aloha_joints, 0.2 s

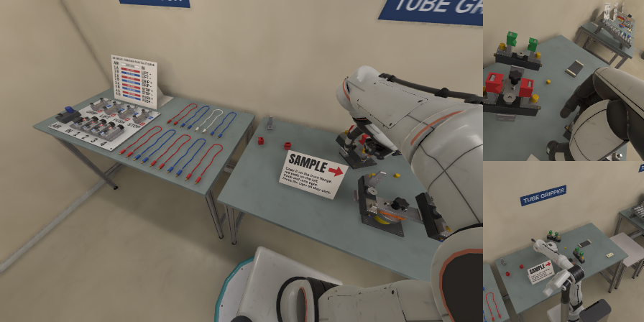R joints -9 -5 108 -65 81 81, 574 -60 220, 21 1 -98, 20 -98 3, 28, tips 22 32 176, 21 102 178, 9 62 105, -14 57 94, -30 56 85. Torso joints 400. Base. Camera 13 186 643, 61 25 -76, 38 -93 0
[-0.153, -0.084, 1.893, -1.131, 1.412, 1.422, 0.21, 0.022, 0.032, 0.176, 0.021, 0.102, 0.178, 0.009, 0.062, 0.105, -0.014, 0.057, 0.094, -0.030, 0.056, 0.085, 0.400, 0.000, 0.000, 0.000]

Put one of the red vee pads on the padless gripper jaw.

[-0.243, 0.041, 1.793, -1.124, 1.452, 1.423, 0.20, 0.022, 0.032, 0.176, 0.021, 0.101, 0.178, 0.009, 0.062, 0.105, -0.014, 0.057, 0.094, -0.030, 0.055, 0.085, 0.400, 0.000, 0.000, 0.000]
